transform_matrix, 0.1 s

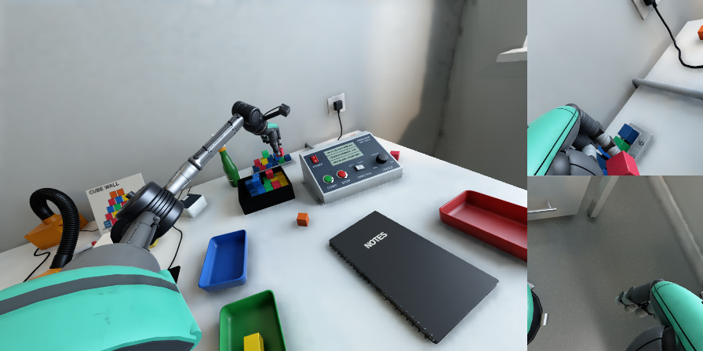R 168 -340 517, -33 0 -94, 94 0 -33, 96, tips 15 -12 123, 21 106 124, 4 106 125, -13 107 122, -28 104 102. L 665 540 858, 14 4 -99, -86 -49 -14, 11, tips 15 -29 124, 15 -65 125, 7 -45 63, -11 -42 56, -22 -41 51. Base. Head 48 15. Camera 231 69 1121, 51 72 -48, 69 -67 -27
right matrix: -0.001 0.943 -0.333 0.168 1.000 0.003 0.003 -0.340 0.004 -0.333 -0.943 0.517; gripper: 0.096; thumb: 0.015 -0.012 0.123; index: 0.021 0.106 0.124; middle: 0.004 0.106 0.125; ring: -0.013 0.107 0.122; little: -0.028 0.104 0.102
left matrix: 0.486 -0.863 0.137 0.665 -0.873 -0.486 0.036 0.540 0.035 -0.137 -0.990 0.858; gripper: 0.011; thumb: 0.015 -0.029 0.124; index: 0.015 -0.065 0.125; middle: 0.007 -0.045 0.063; ring: -0.011 -0.042 0.056; little: -0.022 -0.041 0.051
base: 0.000 0.000 0.000
head: 0.836 0.261

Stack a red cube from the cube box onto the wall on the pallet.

left matrix: 0.630 -0.766 0.128 0.685 -0.776 -0.629 0.058 0.548 0.036 -0.135 -0.990 0.857; gripper: 0.000; thumb: 0.016 -0.042 0.121; index: 0.017 -0.053 0.122; middle: 0.007 -0.044 0.063; ring: -0.011 -0.043 0.056
head: 0.835 0.264
